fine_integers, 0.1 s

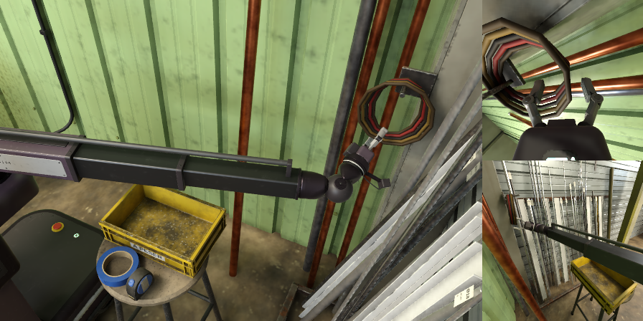R 521 -1034 922, 91 -25 33, 41 36 -84, 56. Camera -399 -1054 1611, 66 31 -68, 43 -90 1
52132,-103378,92167,-5305,12100,-11808,5583

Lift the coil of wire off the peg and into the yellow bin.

53693,-103706,92137,-5346,12070,-11743,5582
